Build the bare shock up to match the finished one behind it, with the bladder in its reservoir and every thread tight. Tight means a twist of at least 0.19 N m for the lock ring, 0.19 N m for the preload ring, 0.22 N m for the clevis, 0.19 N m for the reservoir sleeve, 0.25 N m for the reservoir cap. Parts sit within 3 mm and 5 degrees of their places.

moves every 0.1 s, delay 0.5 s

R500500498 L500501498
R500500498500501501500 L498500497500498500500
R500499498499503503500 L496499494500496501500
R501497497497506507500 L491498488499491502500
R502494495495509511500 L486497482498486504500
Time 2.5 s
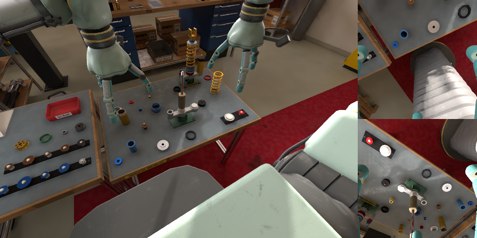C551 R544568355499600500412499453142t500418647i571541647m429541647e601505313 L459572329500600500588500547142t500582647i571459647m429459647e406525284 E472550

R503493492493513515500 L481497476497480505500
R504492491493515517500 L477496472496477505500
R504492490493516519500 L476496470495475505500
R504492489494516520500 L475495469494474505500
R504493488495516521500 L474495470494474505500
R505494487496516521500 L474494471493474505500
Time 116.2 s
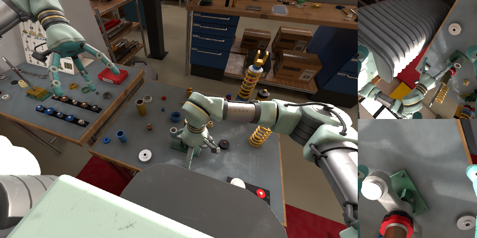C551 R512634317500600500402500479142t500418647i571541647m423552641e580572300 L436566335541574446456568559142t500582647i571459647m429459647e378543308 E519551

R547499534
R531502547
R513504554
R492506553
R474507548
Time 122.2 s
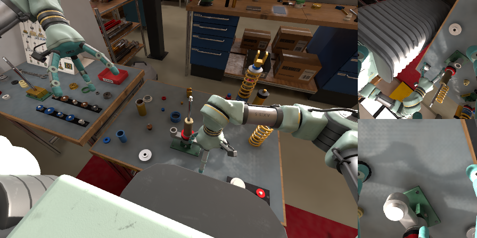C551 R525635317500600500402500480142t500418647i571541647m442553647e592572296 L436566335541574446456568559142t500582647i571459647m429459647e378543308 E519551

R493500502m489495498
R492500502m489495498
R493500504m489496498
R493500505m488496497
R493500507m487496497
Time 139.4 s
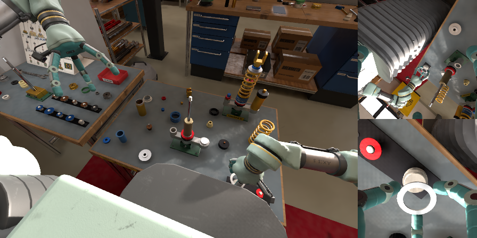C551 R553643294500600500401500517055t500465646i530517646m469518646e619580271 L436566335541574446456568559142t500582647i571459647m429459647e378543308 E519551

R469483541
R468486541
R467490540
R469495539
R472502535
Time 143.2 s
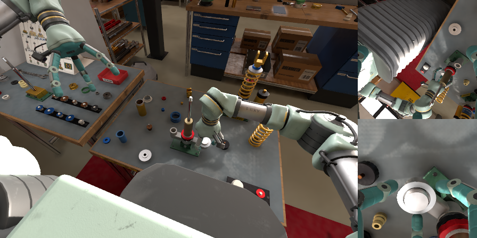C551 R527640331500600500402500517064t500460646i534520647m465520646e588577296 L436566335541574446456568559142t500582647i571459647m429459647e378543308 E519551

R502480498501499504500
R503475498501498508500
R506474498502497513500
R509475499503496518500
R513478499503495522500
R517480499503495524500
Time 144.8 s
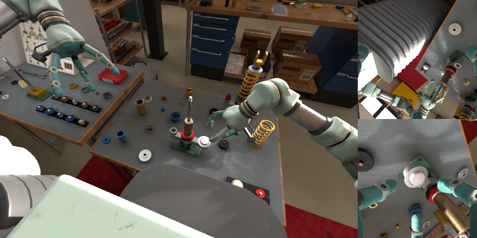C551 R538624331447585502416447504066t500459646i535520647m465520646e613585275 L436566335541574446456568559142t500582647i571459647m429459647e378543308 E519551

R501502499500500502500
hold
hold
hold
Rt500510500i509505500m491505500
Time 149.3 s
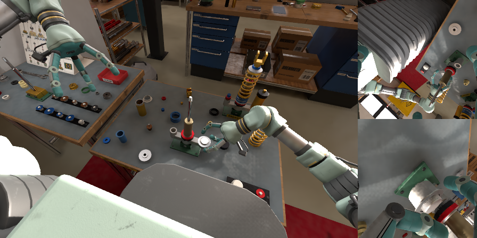C551 R532643331432574500426432500070t500529603i544525647m456525647e608600270 L436566335541574446456568559142t500582647i571459647m429459647e378543308 E519551

Ri494497499m506497500
Ri492496499m508496500
Ri490496498m509496499
Ri489496498m511496498
Ri488497497m511498497
hold
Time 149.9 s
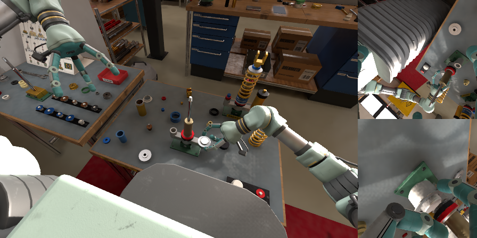C551 R532643331432574500426432500056t500529602i535519647m465519647e608600270 L436566335541574446456568559142t500582647i571459647m429459647e378543308 E519551

hold
hold
R501497499
R501494499
R501489499
R500486498
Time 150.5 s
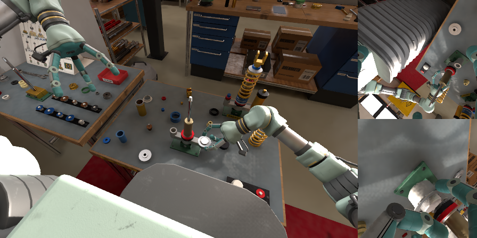C551 R532643331432574500426432500054t500529602i533518647m466518647e608600270 L436566335541574446456568559142t500582647i571459647m429459647e378543308 E519551

R501479498
R501471498500500501500
R501461500i508503502m493502502
R500502499500500500500
hold
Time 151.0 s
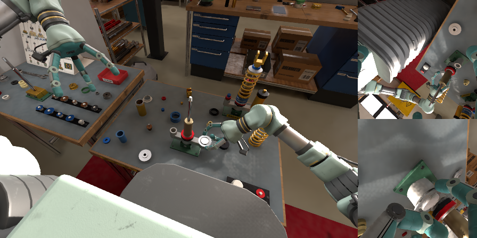C551 R532641331432574500426432500054t500529603i533517646m466518647e608599270 L436566335541574446456568559142t500582647i571459647m429459647e378543308 E519551

Rm497501500
hold
hold
Ri505503500m495503500
Ri511506500m489506500
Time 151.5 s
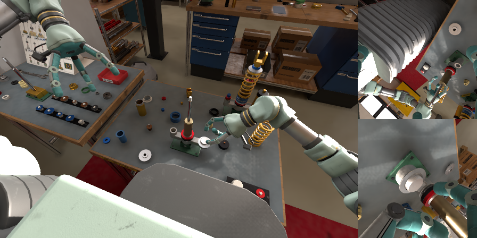C551 R533633331432573501427432500051t500529603i530518646m469518647e610595271 L436566335541574446456568559142t500582647i571459647m429459647e378543308 E519551

Ri511506500m489506500
hold
hold
hold
hold
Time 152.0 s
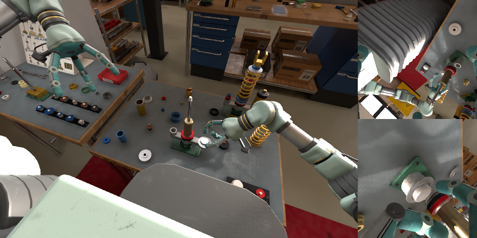C551 R532637331432574500426432501060t500529602i536521647m464521647e609597271 L436566335541574446456568559142t500582647i571459647m429459647e378543308 E519551

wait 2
R501503497
R501507496
R501512495
R501515496
R501515497
R501514498
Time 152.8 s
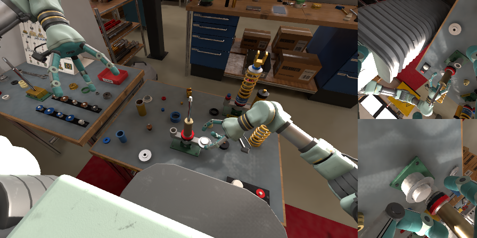C551 R532637331432574500426432501071t500529602i544525646m456525647e609597271 L436566335541574446456568559142t500582647i571459647m429459647e378543308 E519551

R501510499
hold
hold
hold
hold
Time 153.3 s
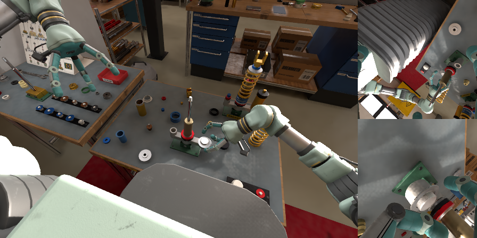C551 R533642330432574500426432500071t500529602i544525646m456525647e609600269 L436566335541574446456568559142t500582647i571459647m429459647e378543308 E519551

R500501499
hold
hold
R500501499i489494500m511494500
R500501499
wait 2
Ri496497500m504497500
Ri493496500m506496500
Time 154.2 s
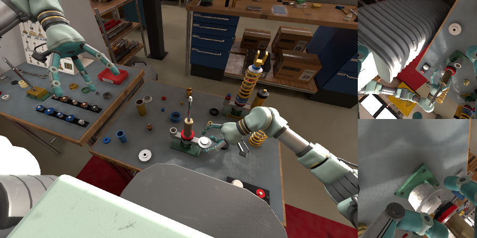C551 R533644330432574500426432501070t500529602i543525646m457525647e608600269 L436566335541574446456568559142t500582647i571459647m429459647e378543308 E519551

Ri491495499m508495499
Ri490495499m510496498
Ri489496498m511497497
Ri493499498m508500498
Ri502503499m504502499
Ri506506500m501504500
Ri508508500m499506500
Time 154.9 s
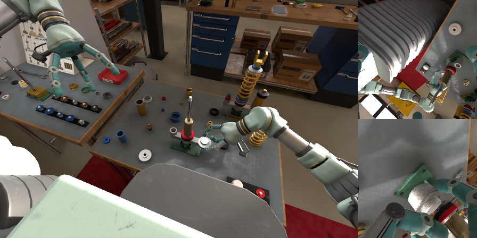C551 R533644330432574500426432501051t500529603i532517647m468517647e608600269 L436566335541574446456568559142t500582647i571459647m429459647e378543308 E519551

Ri508506500m496507500
Ri502500501m495506500
Ri508503501m491507500
Ri508503501m490505500
Ri507503500
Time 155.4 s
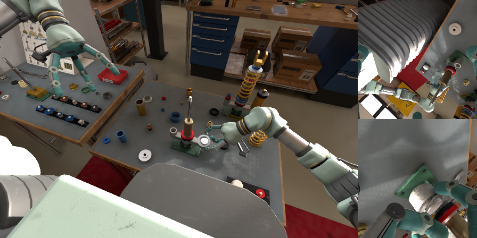C551 R533644330432574500426432501053t500529602i532520646m469519646e608600269 L436566335541574446456568559142t500582647i571459647m429459647e378543308 E519551

Rm496500500
Rm498498500
hold
hold
hold
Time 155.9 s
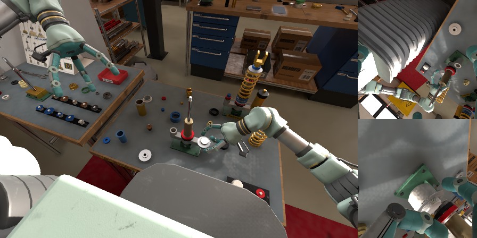C551 R533644330432574500426432501070t500529603i543525647m459528646e608600269 L436566335541574446456568559142t500582647i571459647m429459647e378543308 E519551

hold
hold
hold
R500500499
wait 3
Ri492495500m509494500
Ri489493500m510493500
Ri490494500m509494500
hold
Ri497499499m503498500
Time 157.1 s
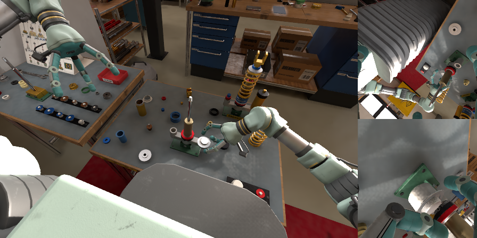C551 R532644330432574500426432501071t500529603i544525647m457526646e608600269 L436566335541574446456568559142t500582647i571459647m429459647e378543308 E519551

R501500499i495498499m505498500
Ri493498499m506497500
Ri492498499m508497500
Ri491498498m509497499
Ri491499498m510497498
Ri490499498m510498497
hold
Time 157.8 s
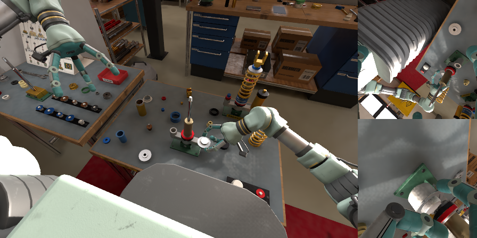C551 R533644330432574500426432500055t500529603i534519647m466519647e608600269 L436566335541574446456568559142t500582647i571459647m429459647e378543308 E519551

hold
hold
Ri509505500m491505500
Ri511506500m489507500
Ri512507500m488507500
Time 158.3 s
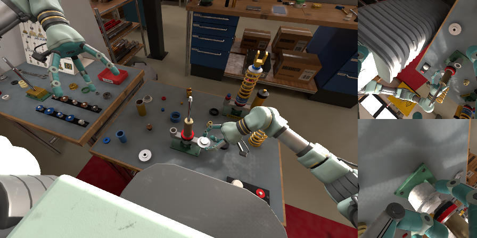C551 R533644330432574500426432500053t500529602i533518646m467518647e608600269 L436566335541574446456568559142t500582647i571459647m429459647e378543308 E519551

Ri507504500m493504500
Ri500501500m500501500
Ri497499500m503499500
hold
hold
hold
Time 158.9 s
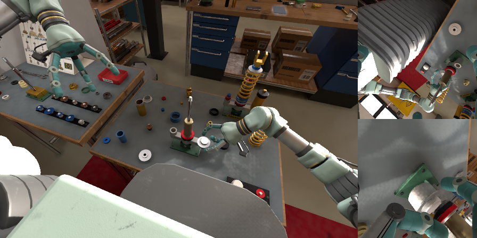C551 R533644330432574500426432501067t500529602i542523647m458523647e608600269 L436566335541574446456568559142t500582647i571459647m429459647e378543308 E519551

hold
R498500499m501500500
R496500499
hold
hold
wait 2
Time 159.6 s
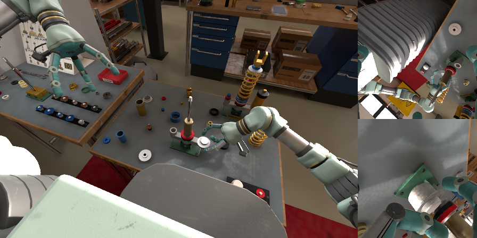C551 R533644330432574500426432501067t500529602i541524647m459524647e608600269 L436566335541574446456568559142t500582647i571459647m429459647e378543308 E519551

Ri491495500m508495500
hold
Rm507496500
hold
Ri495498499m506497499
Ri493497499m508496499
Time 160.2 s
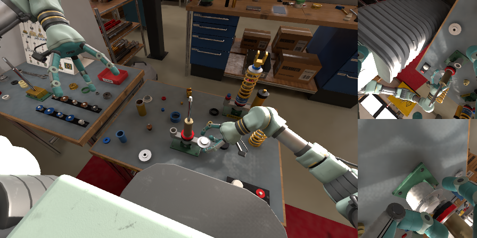C551 R531643330432574500426432500067t500529603i541524647m459524647e608600269 L436566335541574446456568559142t500582647i571459647m429459647e378543308 E519551

Ri492496499m510496498
Ri490496499m511496498
Ri488497498m512497497
Ri487497498m513498497
hold
hold
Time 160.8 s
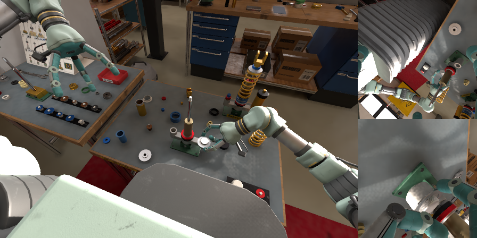C551 R531643330432574500426432500055t500529603i534519647m466518647e608600270 L436566335541574446456568559142t500582647i571459647m429459647e378543308 E519551

R500498499
R500495499
R500493500
R501491500
R501489500
R502483501
R502473504i509502501m492502502
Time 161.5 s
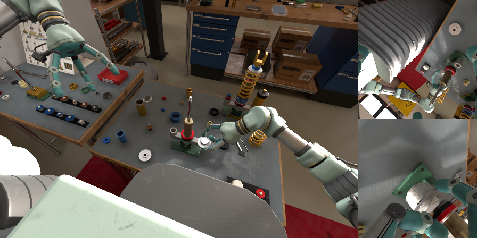C551 R531643330432574500426432501054t500529603i534518647m467518647e608600270 L436566335541574446456568559142t500582647i571459647m429459647e378543308 E519551

R503463506i510503501m490502502
R500506498m491502502
hold
hold
hold
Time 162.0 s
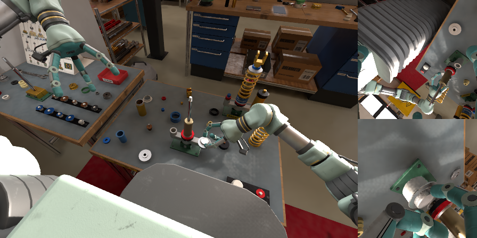C551 R532639331432574500426432501040t500529603i523516645m478517644e609598270 L436566335541574446456568559142t500582647i571459647m429459647e378543308 E519551

hold
Ri508505500m492505500
hold
Rm493504500
hold
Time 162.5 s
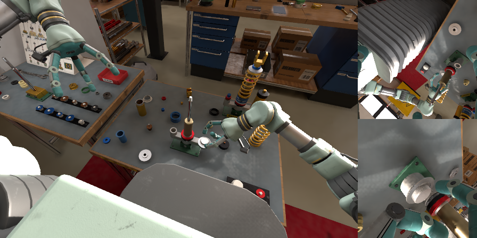C551 R532638331432574500426432501053t500529602i533519646m468519647e609598271 L436566335541574446456568559142t500582647i571459647m429459647e378543308 E519551

hold
hold
hold
hold
hold
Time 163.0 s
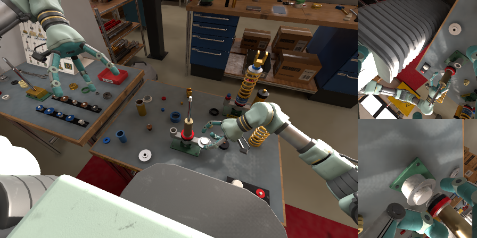C551 R532639331432574500426432501065t500529602i540523646m460523647e609598271 L436566335541574446456568559142t500582647i571459647m429459647e378543308 E519551

hold
R501505499
R501509499
R501512499
R500512499
R500511500
R499509500
hold
R500504499
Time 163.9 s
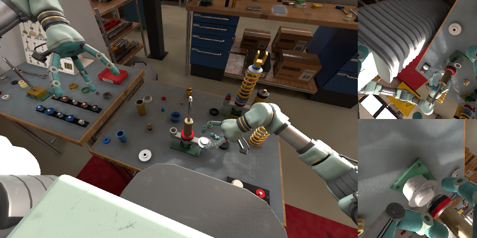C551 R532641331432574500426432500066t500529602i540523646m460523647e608599270 L436566335541574446456568559142t500582647i571459647m429459647e378543308 E519551

hold
hold
hold
hold
Ri492495500m508495500
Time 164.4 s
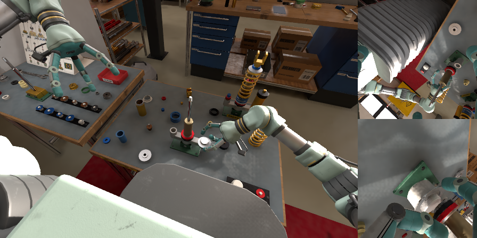C551 R532644331432574500426432500066t500529602i540524646m460523647e607600270 L436566335541574446456568559142t500582647i571459647m429459647e378543308 E519551

hold
hold
hold
Ri494498500m505498499
Ri492497500m507497499
Ri490496500m509497499
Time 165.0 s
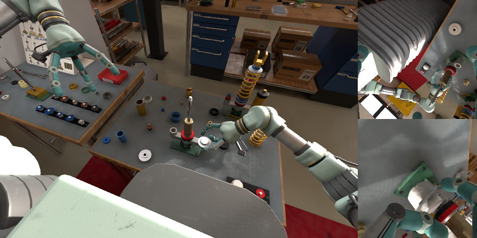C551 R532644331432574500426432500058t500529603i536521647m465520647e607600270 L436566335541574446456568559142t500582647i571459647m429459647e378543308 E519551

Ri489496499m510497498
Ri488496498m512497498
Ri489498497m513498497
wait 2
R500500499
R500499498
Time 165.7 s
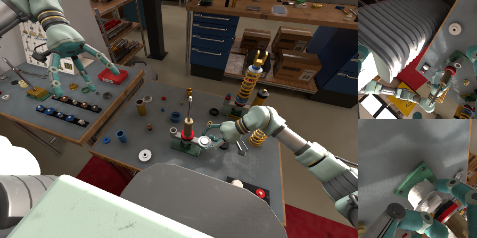C551 R532644331432574500426432500055t500529602i534518647m466518647e607600270 L436566335541574446456568559142t500582647i571459647m429459647e378543308 E519551

R500498498
R501497497
R501497497
R501497497
R500498498
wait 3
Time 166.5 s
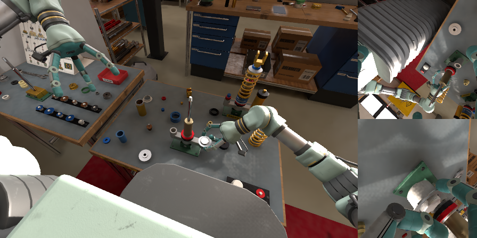C551 R532643331432574500426432501055t500529602i534518647m466518647e608600270 L436566335541574446456568559142t500582647i571459647m429459647e378543308 E519551

hold
R500497499
R500493499
R500486499
R501479499500499501500
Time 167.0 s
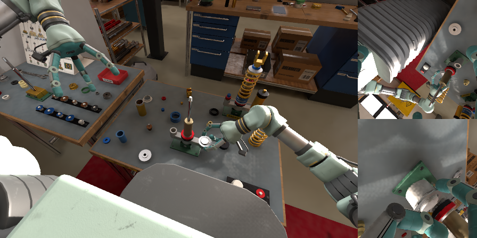C551 R532642331432574500426432501055t500529603i534518647m466518647e608600270 L436566335541574446456568559142t500582647i571459647m429459647e378543308 E519551

R501469500500498502500
R502461500500496503500
R502454501500495504500
R502451501500495504500
R501448500500495504500
R501447500500496504500
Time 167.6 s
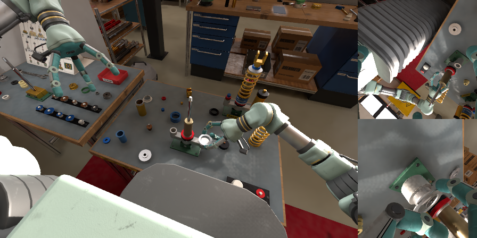C551 R532637331432573500427432500055t500529603i534518647m466518647e609597271 L436566335541574446456568559142t500582647i571459647m429459647e378543308 E519551

R499445499500496504500
R498445499499496504500
R496445500499496504500
R495446502499496503500
R492447505500496503500
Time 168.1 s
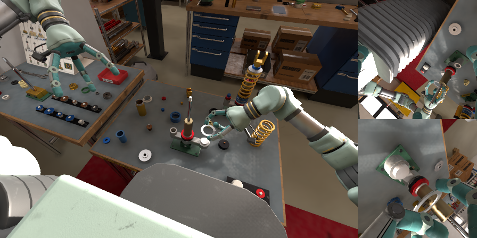C551 R532618331429570496430428496055t500529602i534518647m467518647e611588275 L436566335541574446456568559142t500582647i571459647m429459647e378543308 E519551

R489448508500496503500
R484451510500496503500
R478455512500497503500
R472464511500497503500
R466474510
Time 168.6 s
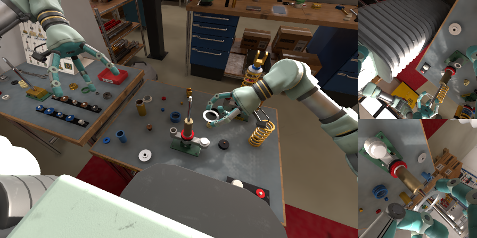C551 R530597332426567491434425493055t500529602i534518647m467518647e611578280 L436566335541574446456568559142t500582647i571459647m429459647e378543308 E519551

R466486507500498502500
R469496505
R477507502
R485514500500500501500
R493521499
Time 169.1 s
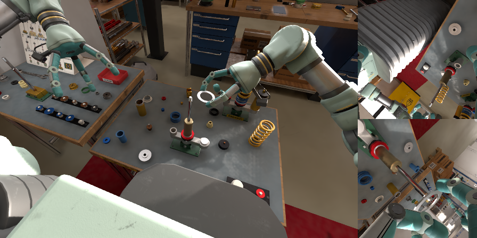C551 R522580337424564488437423490055t500529603i534518647m467518647e604568289 L436566335541574446456568559142t500582647i571459647m429459647e378543308 E519551

R498526498e495518499
R500533498
R500541498
R500548499
R500552499
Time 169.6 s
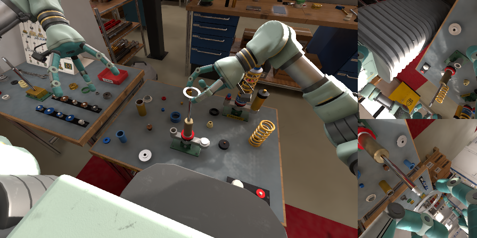C551 R513581338423563487438422490055t500529603i534518647m467518647e598569293 L436566335541574446456568559142t500582647i571459647m429459647e378543308 E519551

R501550500
R501546499
R502537499
R502527498
R501516498
